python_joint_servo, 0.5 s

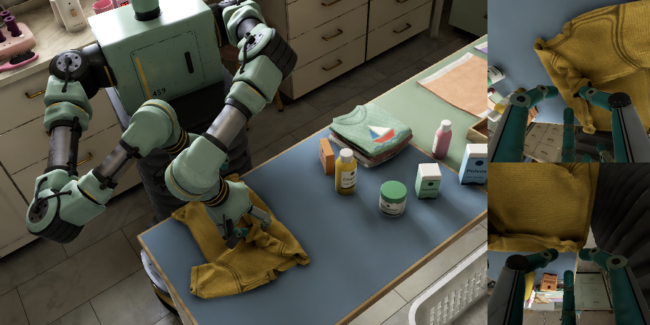R joints 70 27 -59 131 -129 113 83, 346 -12 910, -6 42 -91, -92 32 21, 38, tips 0 -27 146, 23 13 146, -23 13 147. L joints 107 -8 -118 66 -107 117 -53, 515 2 903, -6 42 -91, 16 -89 -42, 38, tips 0 27 147, 23 -14 147, -23 -13 147. Torso joints 277. Base. Camera 1124 -199 1704, -68 23 -70, 43 89 -12
right.servo_j([1.214, 0.469, -1.038, 2.279, -2.243, 1.974, 1.448])
right.gripper.move(0.038)
right.move_thumb(0.000, -0.027, 0.146)
right.move_index(0.023, 0.013, 0.146)
right.move_middle(-0.023, 0.013, 0.147)
left.servo_j([1.875, -0.148, -2.058, 1.146, -1.863, 2.037, -0.927])
left.gripper.move(0.038)
left.move_thumb(0.000, 0.027, 0.147)
left.move_index(0.023, -0.014, 0.147)
left.move_middle(-0.023, -0.013, 0.147)
torso.move(0.277)
base.move(0.000, 0.000, 0.000)

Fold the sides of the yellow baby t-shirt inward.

right.servo_j([1.354, 0.603, -1.055, 2.181, -2.064, 2.011, 1.032])
right.move_thumb(0.000, -0.028, 0.146)
right.move_middle(-0.023, 0.014, 0.147)
left.servo_j([1.934, -0.006, -1.972, 1.305, -1.840, 2.022, -0.745])
left.move_index(0.023, -0.014, 0.146)
left.move_middle(-0.023, -0.014, 0.147)
